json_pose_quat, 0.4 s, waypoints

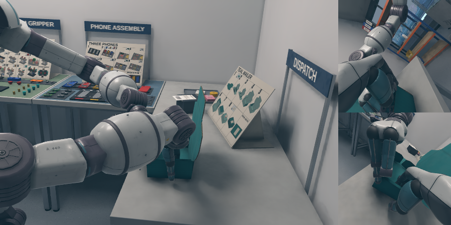R 747 -77 885, 5 -1 -100, 7 100 0, 33, tips 22 31 154, 30 84 154, 6 85 154. L 668 -75 928, 41 -41 -82, 2 90 -44, 0, tips 29 -54 100, 26 -60 154, 8 -54 93. Base. Camera 705 -994 1447, 2 93 -36, 100 -1 4
{"right": {"position": [0.747, -0.077, 0.885], "rotation": [0.025, 0.033, 0.999, -0.002], "gripper": 0.033, "thumb": [0.022, 0.031, 0.154], "index": [0.030, 0.084, 0.154], "middle": [0.006, 0.085, 0.154]}, "left": {"position": [0.668, -0.075, 0.928], "rotation": [0.206, -0.038, 0.952, -0.221], "gripper": 0.000, "thumb": [0.029, -0.054, 0.100], "index": [0.026, -0.060, 0.154], "middle": [0.008, -0.054, 0.093]}, "base": [0.000, 0.000, 0.000]}

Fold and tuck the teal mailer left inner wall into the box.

{"right": {"position": [0.744, -0.078, 0.886]}, "left": {"position": [0.666, -0.077, 0.928], "thumb": [0.029, -0.056, 0.101], "index": [0.026, -0.061, 0.154], "middle": [0.008, -0.054, 0.094]}}
